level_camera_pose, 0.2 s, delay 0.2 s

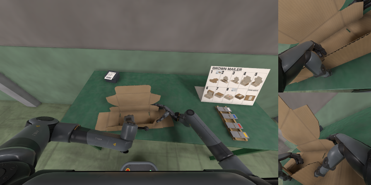R 123 625 342, -93 34 -13, -15 -4 99, 96, tips 17 -14 121, 30 111 120, 6 104 124, -19 113 117. L -51 648 261, 1 100 -2, 21 -2 -98, 59, tips 17 -8 123, 27 -82 124, 6 -84 124, -15 -78 121. Base. Head 0 49. Camera 667, 0 75 66, 100 0 0
R531656335407534487485496599096t500500500i500500500m500500500r500500500 L487662315501600498521498402059t500500500i500500500m500500500r500500500 B500500500 E500500

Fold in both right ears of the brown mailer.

R531656335407534489487496599096t501504501i500499501m500497500 L488664315501600495520495402058t500499500i500500501m500501501 E499500
